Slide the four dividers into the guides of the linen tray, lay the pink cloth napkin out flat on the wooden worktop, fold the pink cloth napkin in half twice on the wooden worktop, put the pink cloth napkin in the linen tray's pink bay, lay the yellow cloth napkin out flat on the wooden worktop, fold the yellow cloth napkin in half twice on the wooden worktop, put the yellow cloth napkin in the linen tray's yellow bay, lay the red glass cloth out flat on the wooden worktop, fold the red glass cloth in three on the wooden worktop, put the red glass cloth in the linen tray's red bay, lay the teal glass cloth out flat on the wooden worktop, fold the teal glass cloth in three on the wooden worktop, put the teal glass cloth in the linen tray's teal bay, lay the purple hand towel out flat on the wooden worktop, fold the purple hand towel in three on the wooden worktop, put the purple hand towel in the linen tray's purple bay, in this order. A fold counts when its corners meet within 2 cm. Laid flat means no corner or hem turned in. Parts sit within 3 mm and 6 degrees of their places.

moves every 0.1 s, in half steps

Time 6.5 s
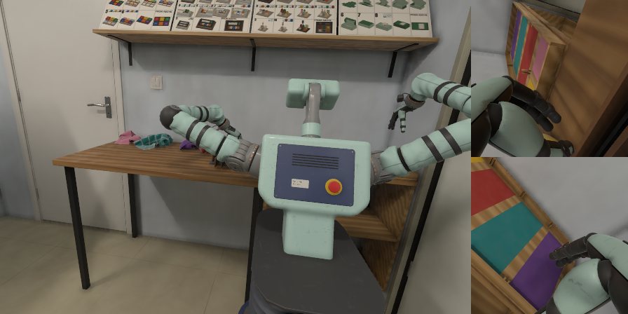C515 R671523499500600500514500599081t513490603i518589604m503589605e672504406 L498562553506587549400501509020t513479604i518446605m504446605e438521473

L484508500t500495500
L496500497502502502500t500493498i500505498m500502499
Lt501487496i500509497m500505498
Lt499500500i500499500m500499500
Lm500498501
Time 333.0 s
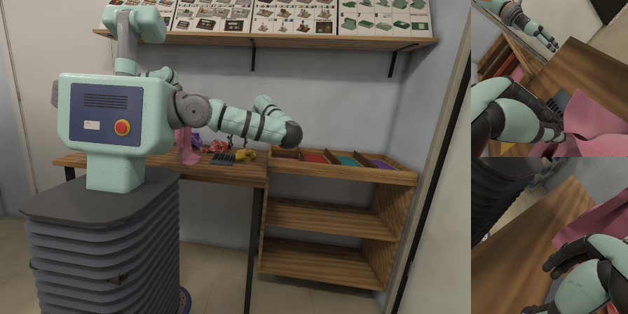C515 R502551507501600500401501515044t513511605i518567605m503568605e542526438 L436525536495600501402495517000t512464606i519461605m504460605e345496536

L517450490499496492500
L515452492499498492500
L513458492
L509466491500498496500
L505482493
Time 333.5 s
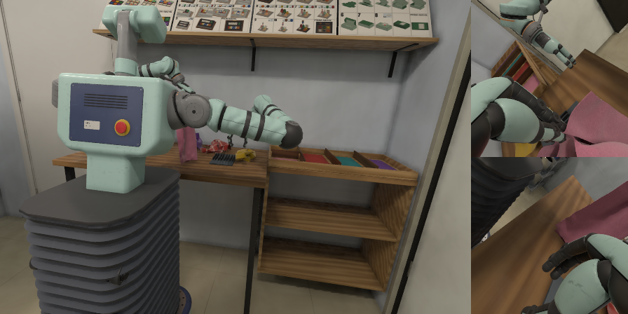C515 R503551507501600500401501515044t513511605i518567605m503568605e542526439 L441514534500600500401500515000t512464606i519461605m504460605e348491536

L500492496
hold
hold
hold
hold
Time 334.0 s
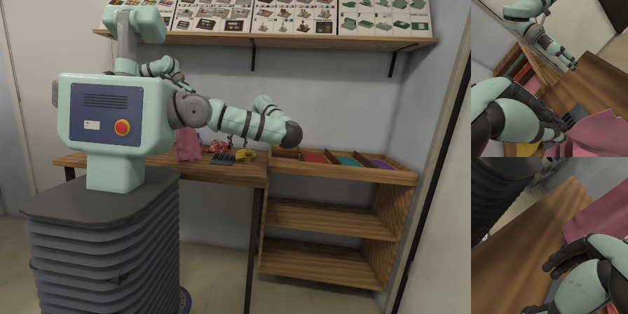C515 R502551507501600500401501515044t513511605i518567605m503568605e542526439 L441513534501600500401501515000t512464606i519461605m504460605e349490535

hold
hold
hold
hold
hold
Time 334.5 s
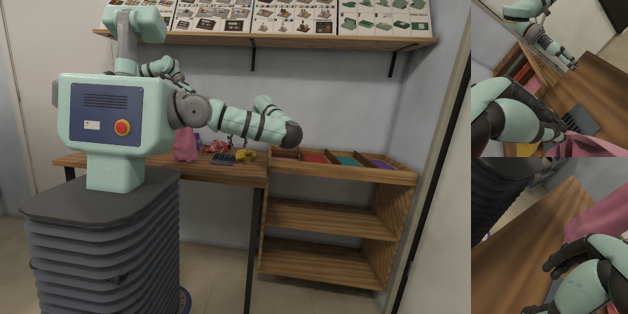C515 R502551507501600500401501515044t513511605i518567605m503568605e542526438 L441513534501600500401501515000t512464606i519461605m504460605e349490535

hold
hold
hold
hold
hold
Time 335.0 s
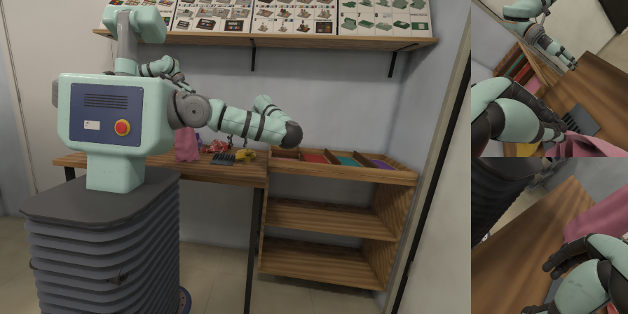C515 R502551507501600500401501515044t513511605i518567605m503568605e542526438 L441513534501600500401501515000t512464606i519461605m504460605e349490535

hold
hold
hold
hold
hold
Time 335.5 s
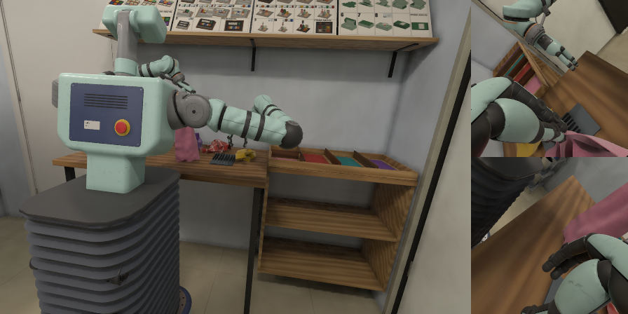C515 R502551507501600500401501515044t513511605i518567605m503568605e542526438 L441513534501600500401501515000t512464606i519461605m504460605e349490535

hold
hold
hold
hold
hold
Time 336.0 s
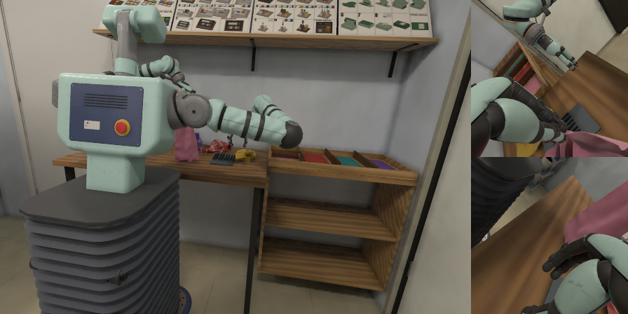C515 R502551507501600500401501515044t513511605i518567605m503568605e542526439 L441513534501600500401501515000t512464606i519461605m504460605e349490535

hold
hold
hold
hold
L498498498500494500500
L498500498500486500500
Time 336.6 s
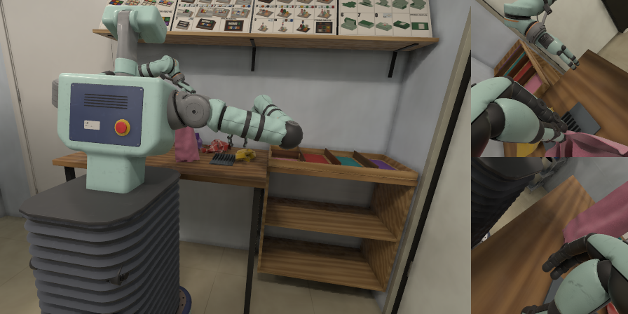C515 R502551507501600500401501515044t513511605i518567605m503568605e542526439 L441513534500600500401500511000t512464606i519461605m504460605e348490535

L496500498500478500500
L494498497500472500500
L494500497500470500500
L496500498500470500500
L496500498500470500500
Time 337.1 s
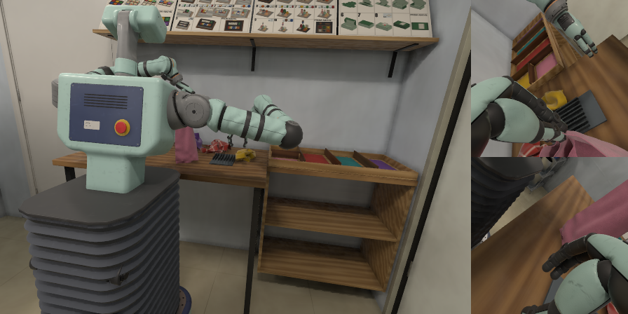C515 R502551507501600500401501515044t513511605i518567605m503568605e542526438 L441514534500600500401500484000t512464605i519461605m504460605e345485534

L496498497500468500500
L494500497500468500500
L492502497502470500500
L488506499502476500500
L482510500500482500500
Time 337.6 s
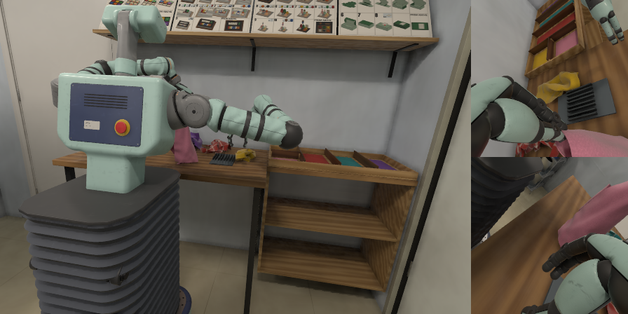C515 R502551507501600500401501515044t513511605i518567605m503568605e542526439 L439516534500600500409500459000t512464605i519460605m504460605e344479532

L472518501
L466526500500500500500
L462528503500504500500
L460530505500506500500
L458532505500508500500
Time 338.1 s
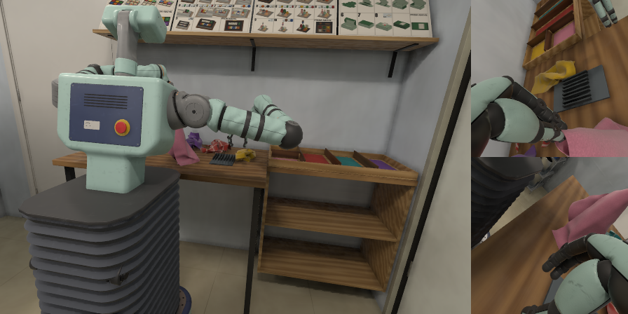C515 R502551507501600500401501515044t513511605i518567605m503568605e542526439 L429524535500600500408501460000t512464605i519460605m504460605e335484532

L458532505500510500500
L460532505500514500500
L460532505500516500500
L460532505500516500500
L458532505500516502500
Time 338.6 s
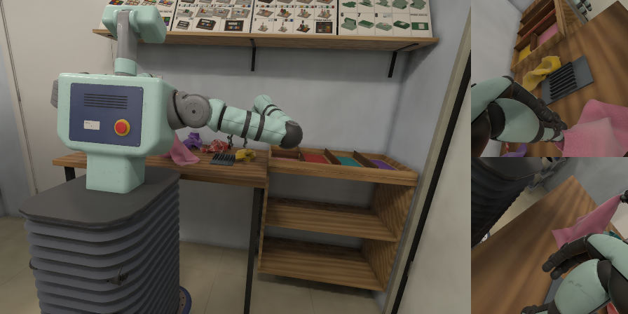C515 R502551507501600500401501515044t513511605i518567605m503568605e542526438 L420533537501600501404501471000t512463605i519461605m504460605e323494531

L458534505500516502500
L458534505500516500500
L458534505498516500500
L457534507500514500500
L459532507500514500500
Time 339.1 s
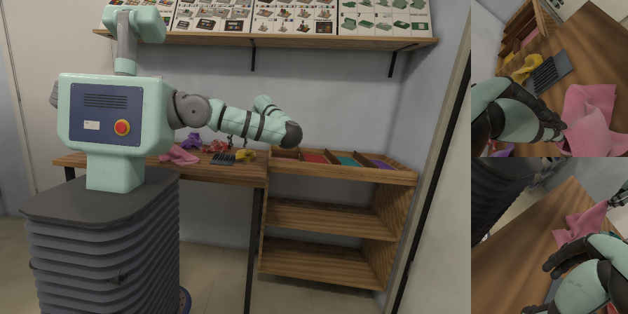C515 R502551507501600500401501515044t513511605i518567605m503568605e542526438 L407544539501600500401501487000t512463605i519461605m504460605e313502526

L458532505500516500500
L456530503500518500500
L454526504500518502500
L454522504500516502500
L452520504500516500500
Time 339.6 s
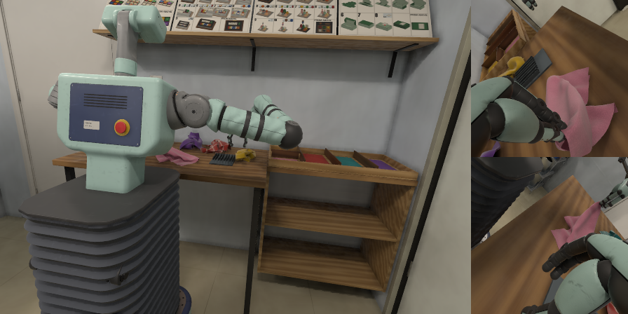C515 R502551507501600500401501515044t513511605i518567605m503568605e542526438 L397551541500600501400500502000t512463605i519461605m504460605e304508521

L450518504500518500500
L450516504498518500500
L450512504498512502500
L450508504500506502500
L450502506
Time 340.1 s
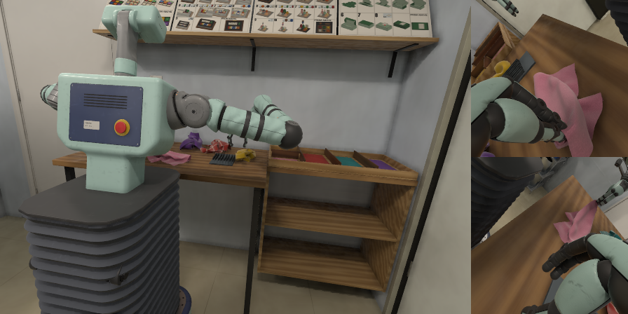C515 R502551508501600500401501515044t513511605i518567605m503568605e542526439 L382556543500600500401500515000t512464605i519461605m504460605e296509514

L452500506
L458500505
L466498504
L480498502
hold
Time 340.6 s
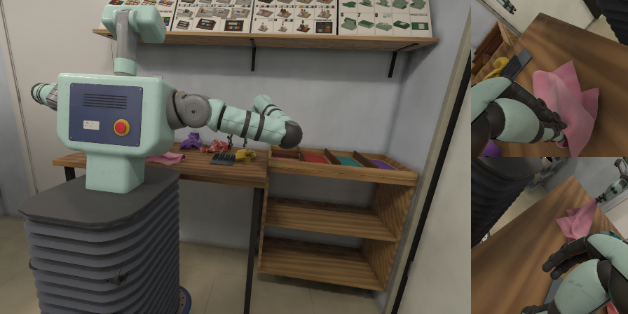C515 R502551507501600500401501515044t513511605i518567605m503568605e542526439 L373557544500600500401500515000t512463605i519461605m504460605e291508508

hold
hold
hold
hold
hold
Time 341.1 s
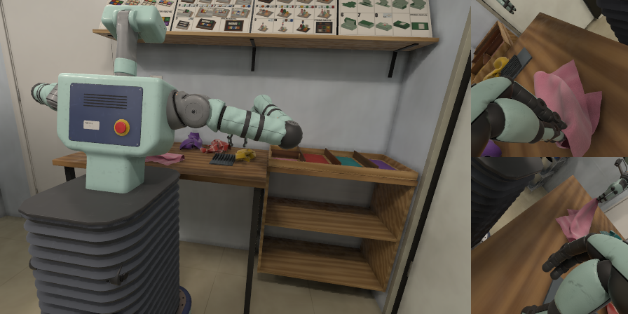C515 R502551507501600500401501515044t513511605i518567605m503568605e542526439 L373556544500600500401500515000t512464605i519461605m504461605e292508508

hold
hold
hold
hold
hold
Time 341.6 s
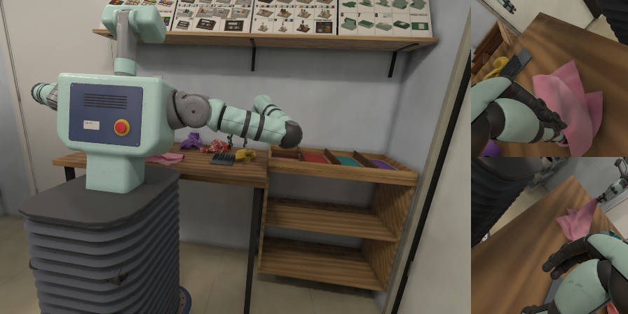C515 R502551508501600500401501515044t513511605i518567605m503568605e542526439 L373557544500600500401500515000t512463605i519461605m504460605e292508508

hold
hold
L506478497
L516456498e509480511
L522438499e514472514
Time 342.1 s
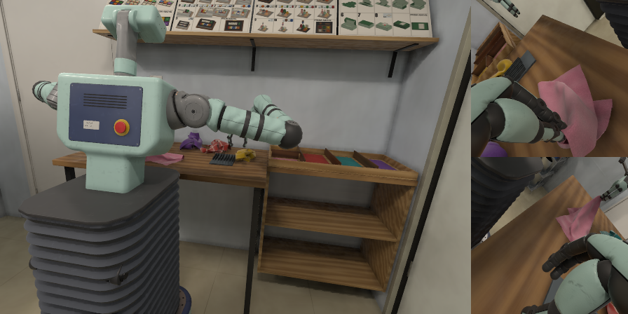C515 R502551508501600500401501515044t513511605i518567605m503568605e542526439 L376550544500600500401500515000t512463605i519461605m504460605e292505509

L524428499
L526422497500500498500
L528422497
L528418499
L530418498
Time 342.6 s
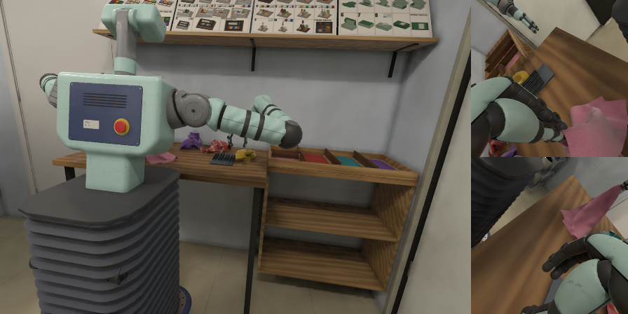C515 R502551508501600500401501515044t513511605i518567605m503568605e542526438 L383529544501600500401501515000t512463605i519461605m504460605e298497514

L532418498
L534420500
L534420502
L532420502
L532418502
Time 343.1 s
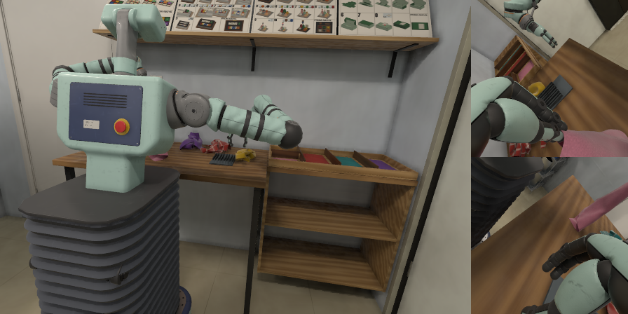C515 R502551508501600500401501515044t513511605i518567605m503568605e542526438 L393507545501600500401501515000t512463605i519461605m504460605e307488520

L532418500
L532422500
L530428500
L524440501
L518452500
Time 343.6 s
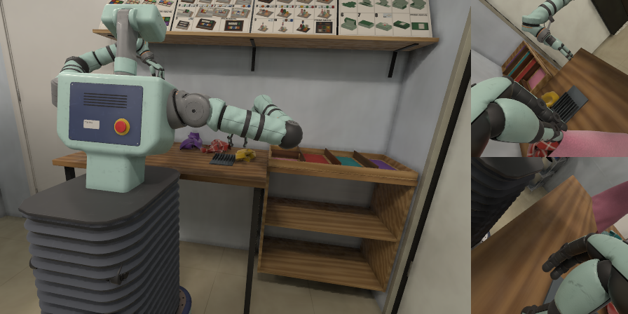C515 R503551507501600500401501515044t513511605i518567605m503568605e542526438 L402489546500600500401501515000t512463605i519461605m504460605e319478524

L510470499
hold
hold
hold
hold
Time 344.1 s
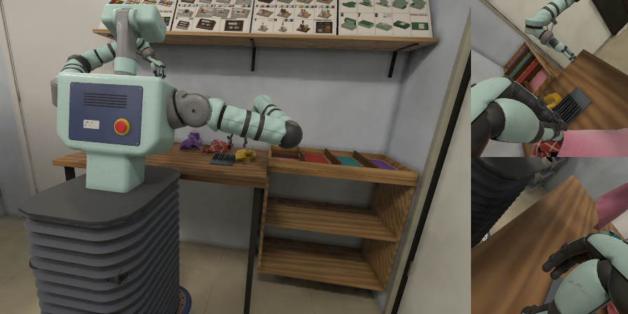C515 R502551507501600500401501515044t513511605i518567605m503568605e542526438 L403486546501600500401501515000t512463605i519461605m504460605e321476525

hold
B495500500
B481500501
B466500502
B457500502
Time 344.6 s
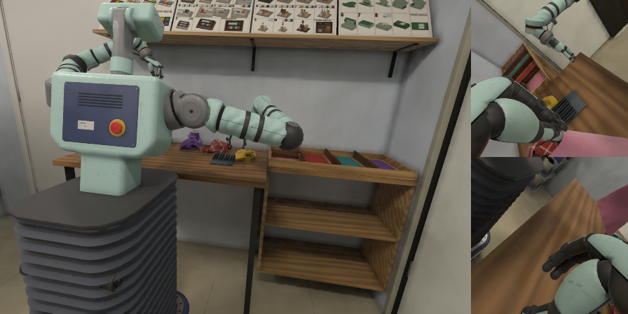C515 R501552502501600499401501514044t513511605i518567605m503568605e540526430 L402487540501600499401501514000t512463605i519461605m504460605e319476516

B456499501
B463499501
B478500501
hold
hold
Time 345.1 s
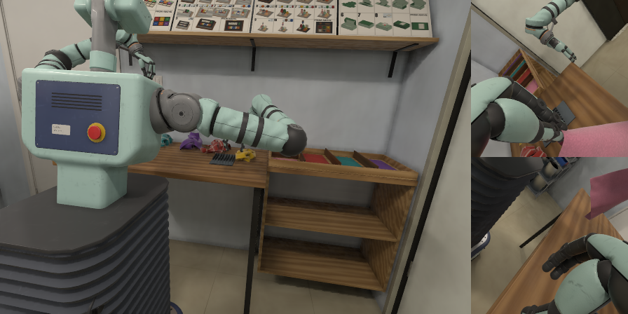C515 R499551484501600500401501514044t513511605i518567605m503568605e538526417 L399486522501600500401501514000t512463605i519461605m504460605e318476501

hold
hold
hold
hold
hold
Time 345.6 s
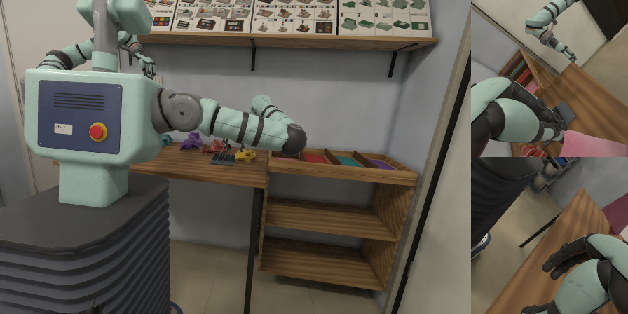C515 R499551484501600500401501514044t513511605i518567605m503568605e538526416 L399486522501600500401501514000t512463605i519461605m504460605e317476501

hold
hold
hold
R497494494 L497494494
Re502502504 L497494494e504504503
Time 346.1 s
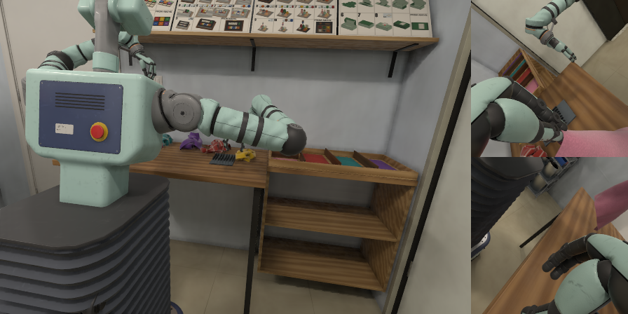C515 R499551485501600500401501514044t513511605i518567605m503568605e538525416 L399486523501600500401501514000t512463605i519461605m504460605e318476501

R498494498e503504506 L498494496e507510505
Re505508507 Le507514507
Re507508507 Le509516507
Re507514507 Le511524511
Re505514509 Le516534518
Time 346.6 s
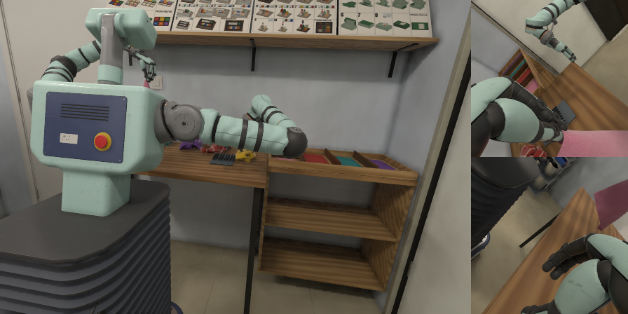C515 R499551485501600500401501514044t513511605i518567605m503568605e540528417 L399486523501600500401501514000t512463605i519461605m504460605e319480503

R500496496e505514507 L498496496e523546527
R500498496e505514507 Le528550531
Re503512508 L498500498e525542527
R498498498 Le518526518
hold
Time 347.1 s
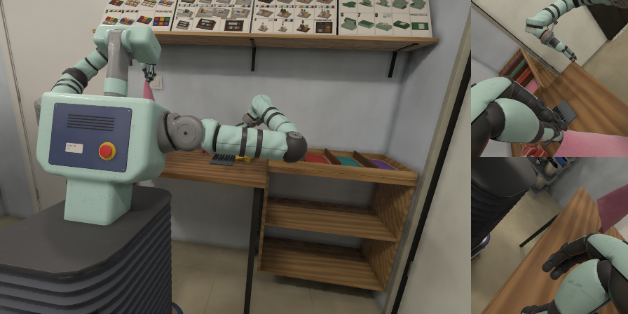C515 R499551485501600500401501514044t513511605i518567605m503568605e540532419 L399487523501600500401501514000t512463605i519461605m504460605e325490509

R497498494
hold
hold
R498498500
L498498498
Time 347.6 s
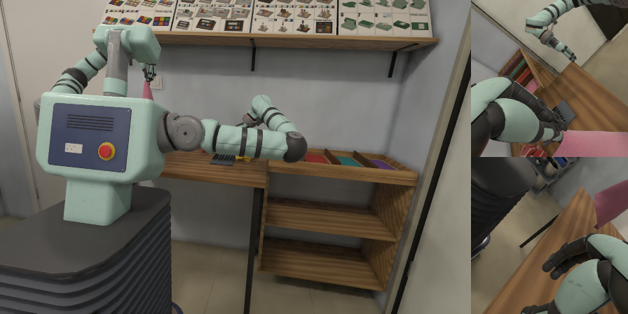C515 R499551485501600500401501514044t513511605i518567605m503568605e540532419 L399487523501600500401501514000t512463605i519461605m504460605e325491509

hold
hold
hold
hold
hold
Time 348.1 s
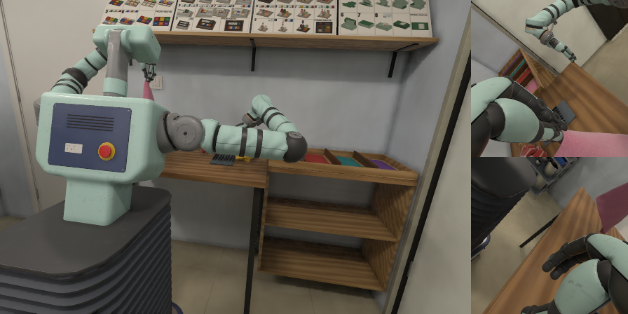C515 R499551485501600500401501514044t513511605i518567605m503568605e540532419 L399486523501600500401501514000t512463605i519461605m504460605e325491509

hold
hold
hold
hold
hold
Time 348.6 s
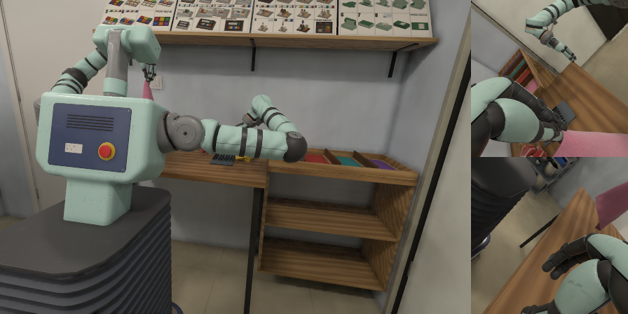C515 R499551485501600500401501514044t513511605i518567605m503568605e540532419 L399486523501600500401501514000t512463605i519461605m504460605e325491509

hold
hold
hold
hold
hold
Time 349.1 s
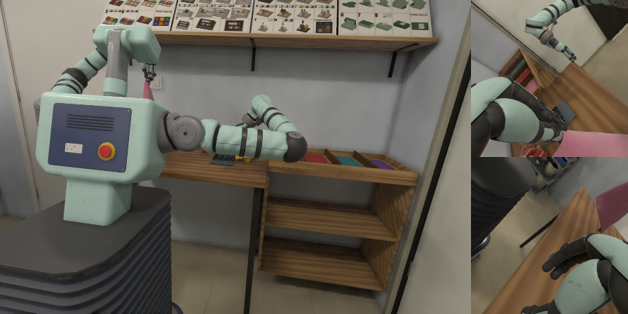C515 R499551485501600500401501514044t513511605i518567605m503568605e540532419 L399486523501600500401501514000t512463605i519461605m504460605e325491509

hold
hold
hold
hold
hold
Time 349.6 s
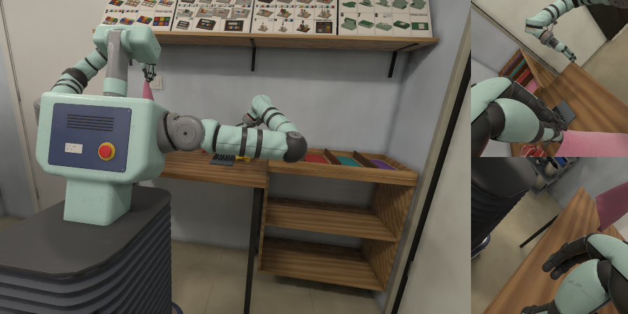C515 R499551485501600500401501514044t513511605i518567605m503568605e540532419 L399486523501600500401501514000t512463605i519461605m504460605e325491509

hold
hold
hold
hold
hold
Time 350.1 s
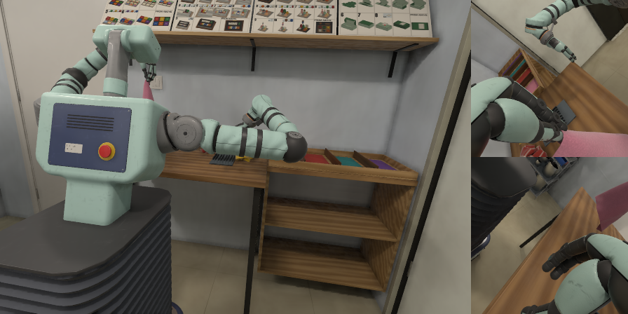C515 R499551485501600500401501514044t513511605i518567605m503568605e540532419 L399486523501600500401501514000t512463605i519461605m504460605e325491509

hold
hold
hold
hold
hold
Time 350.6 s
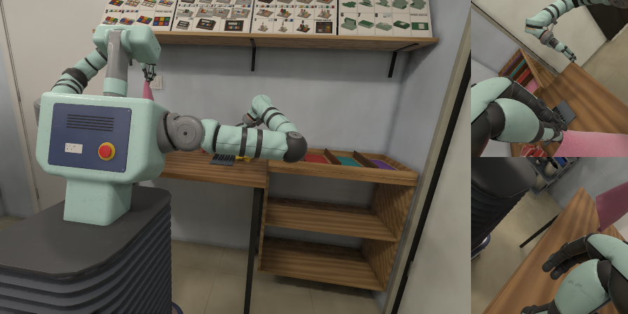C515 R499551485501600500401501514044t513511605i518567605m503568605e540532419 L399486523501600500401501514000t512463605i519461605m504460605e325491509

hold
hold
hold
hold
hold
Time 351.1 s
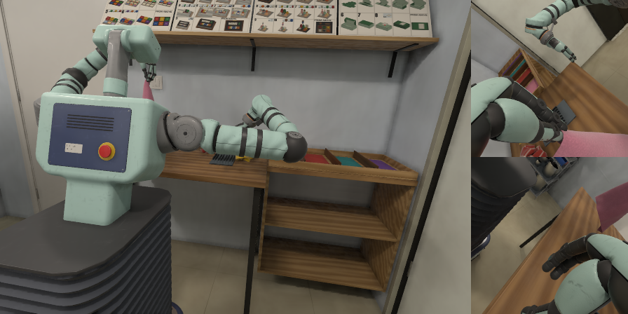C515 R499551485501600500401501514044t513511605i518567605m503568605e540532419 L399486523501600500401501514000t512463605i519461605m504460605e325491509

hold
hold
hold
hold
hold
R494496503497504504500 L498496498502496500500
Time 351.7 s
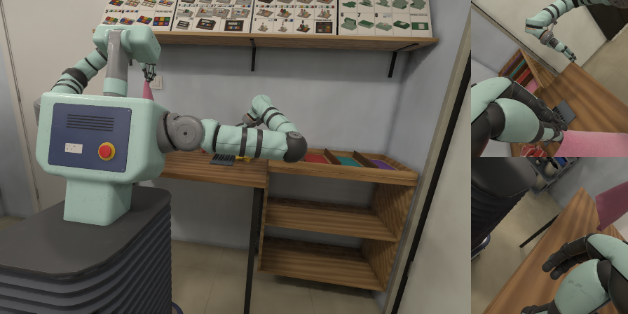C515 R499551485500600500401500515044t513511605i518567605m503568605e540532419 L399486523501600500401501514000t512463605i519461605m504460605e325491509

R489494507493508509500t500501500i500499500 L498496500502490500500
R487494512490512513500m500499500 L500494500502484500500
R488494514488516518500 L500494500504478502500
R486494514486518520500t500501500m500499500 L502494500504476502500
R484496516486518520500 L502494500504478502500
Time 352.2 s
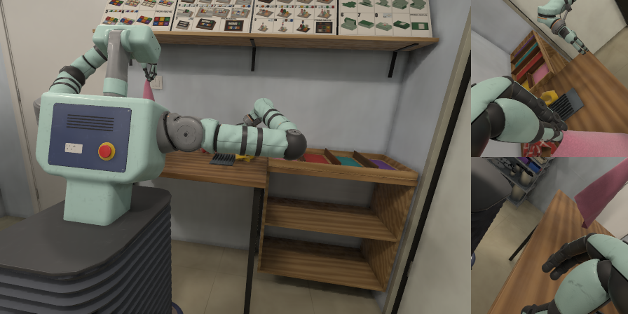C515 R495550489484598489405488528042t513512605i518566605m503567605e541530421 L400486524499600503400499496000t512463605i519461605m504460605e324489508

R484494518486518520500t500501500m500499500e500512516 L500492500504478500500
R484494516486518520500e498528518 L500494500506478499500
R484494516486518520500t500505500i500497500m500498500e496534519 L502494500506478501500
R484496516486518520500t500501500i500499500e496530515 L502492500504478502500
R484496514486518520500t500505499i500496499m500498499e495524511 L502492500504478500500
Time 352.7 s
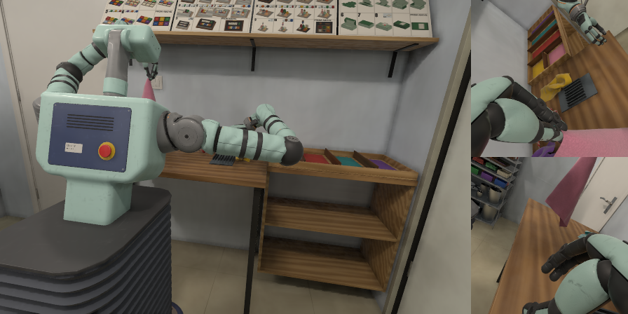C515 R490550494464591480415476546038t513514605i518565605m503565605e540536425 L401485524497600507403499475000t512463605i519461605m504460605e323485506

R484496514486518520500t500499500i500499500m500499500 L500494500504478500500
R484494516486518520500t500499500 L500494500504476502500
R484496516486518520500t500499500 L500494502504476502500
R486496516486518520500e493532509 L502494502504478502500
R486496516486518520500i500499500e491544511 L502494500504478502500
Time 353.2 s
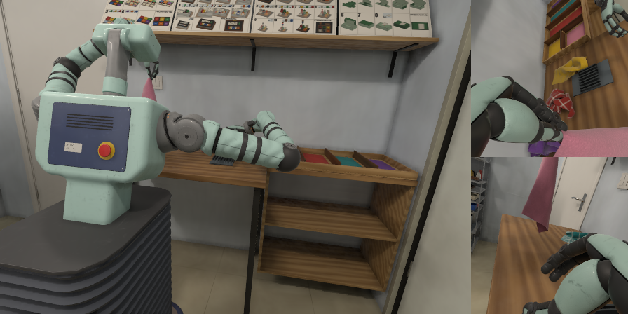C515 R486549499443579476429469564037t513515604i518564605m503564605e539542427 L402484525494599509411499454000t511463605i519461605m504460605e323481503

R484496514486518520500m500499500e491540509 L500492500506478501500
R482496514486518520500e489538505 L500492500506478499500
R476496515486518520500m500499500e489532505 L502490500504478498500
R471498514486518520500i500499500e490528503 L502490500504478498500
R468502516486518520500t500501500 L500492502503478496500
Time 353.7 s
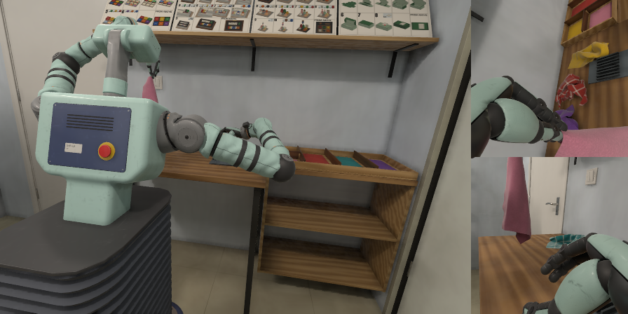C515 R479549504426563477448467579035t513515604i518563605m503563605e536551428 L403482526493599512423502437000t511463605i519461605m504460605e324477501

R466504518486518520500t499500500 L502492502503478494500
R462504521486518520500t500501500m500499500 L502490504503478494500
R460504521486518520500t500500501 L502490502501478494500
R462502519486518520500t500501500 L502490502501478494500
R462502517486518520500 L502490502503478494500
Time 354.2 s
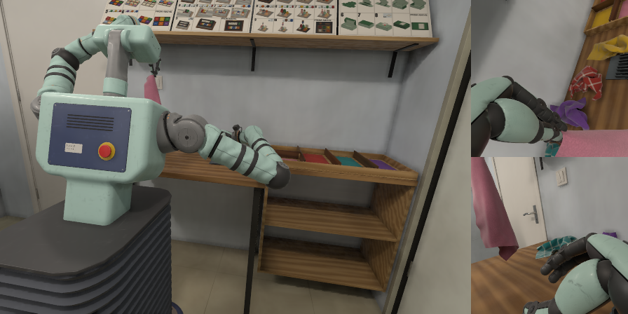C515 R470550510413546482466470589034t513516605i518562605m503563605e534558429 L404481528496599512436507423000t511463605i519461605m504460605e325473499

R460504517486518520500 L502490502503478494500
R460504519486518520500 L504490500503478494500
R458502521486518520500 L504488502503478494500
R458504521486518518500i500499500 L502488502503478494500
R458504519484518518500t500501500m500499500 L502490502503476494500
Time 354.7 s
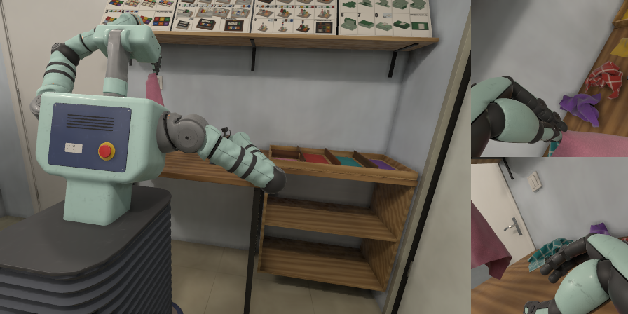C515 R458551517404525493488480597033t513516604i518562605m503562605e531562431 L406478529499599514457513411000t511463605i519461605m504460605e328469496

R458502517484520520500t500499500 L502490502503478494500
R460504517486520520500t500501500 L502490500503478494500
R462502519486518520500t500499500 L502490500503478494500
R460502517486518518500t500501500 L502490500503478494500
R459502513486516518500 L502490502503478494500
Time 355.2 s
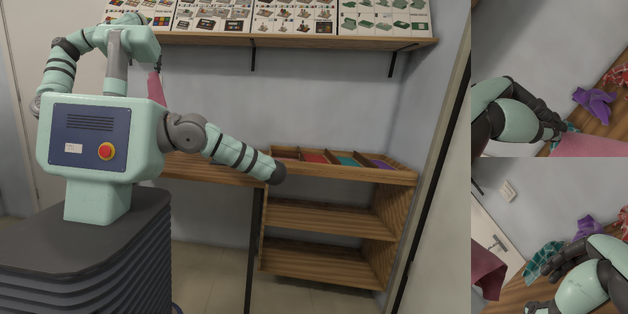C515 R446552522400506508507494600032t513517604i518561605m504561605e532558437 L407476530501599517478517404000t511463605i519461605m504460605e331465493

R465500510490512515500e524396564 L502492502502482496500
R479502511491512511500e510420553 L500492500502488496500
R493502507e502458530 L500494498502494498500
Re501486512
R500498498
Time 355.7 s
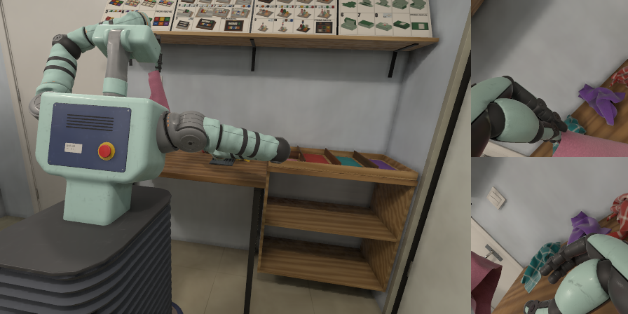C515 R443553524401500514514500599032t513517604i518561605m504561605e536541447 L408475530502598518486518403000t511462605i519461605m504461605e333462491

L498498498
hold
hold
hold
hold
